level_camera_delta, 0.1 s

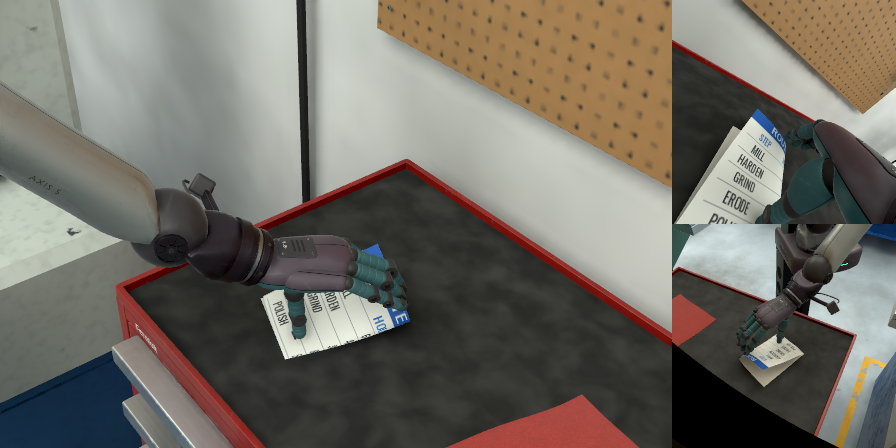R 18 687 751, 36 93 7, 91 -36 20, 96, tips 15 -10 124, 21 105 124, 4 105 125, -13 107 121, -28 104 102. Camera 720, 1 60 80, 100 -1 0

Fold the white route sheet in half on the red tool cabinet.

R499508499499501502497t500503501i500495501m500495500r500495500l500497502
